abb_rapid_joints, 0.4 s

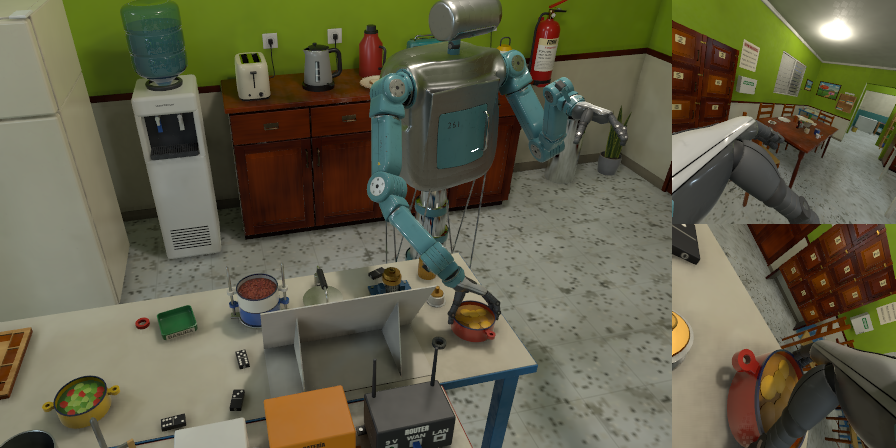R joints 35 23 -21 52 68 -54 -94, 560 -279 37, 33 -10 -94, 30 96 0, 96, tips 16 -18 119, 21 111 120, 4 110 123. L joints 32 16 -18 139 1 -93 87, 503 158 458, 66 -57 -50, -71 -69 -14, 96, tips 15 12 123, 21 -106 124, 4 -106 125. Torso joints 409. Base. Camera 1380 -1145 1097, -74 39 -54, 48 88 -2
T_ROB_R: MoveAbsJ [35.0,23.3,-20.7,51.5,67.5,-54.5,-94.5], vmax, fine, tool0;
T_ROB_R: g_MoveTo 96.0;
T_ROB_R: Set_thumb [15.6,-18.0,119.5];
T_ROB_R: Set_index [21.3,110.6,119.9];
T_ROB_R: Set_middle [3.6,109.7,123.1];
T_ROB_L: MoveAbsJ [32.3,15.5,-17.5,138.7,0.8,-92.7,86.8], vmax, fine, tool0;
T_ROB_L: g_MoveTo 96.0;
T_ROB_L: Set_thumb [15.1,11.9,123.1];
T_ROB_L: Set_index [21.2,-105.6,124.3];
T_ROB_L: Set_middle [4.1,-106.2,125.3];
Set_torso [409.4];
Set_base [0.0,0.0,0.0];

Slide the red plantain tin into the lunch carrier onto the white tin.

T_ROB_R: MoveAbsJ [33.5,26.1,-20.6,60.3,66.2,-57.6,-87.9], vmax, fine, tool0;
T_ROB_R: Set_thumb [15.6,16.0,124.4];
T_ROB_R: Set_index [20.3,86.7,125.1];
T_ROB_R: Set_middle [4.5,90.3,125.0];
T_ROB_L: MoveAbsJ [32.3,15.6,-17.5,138.8,0.8,-92.8,86.8], vmax, fine, tool0;
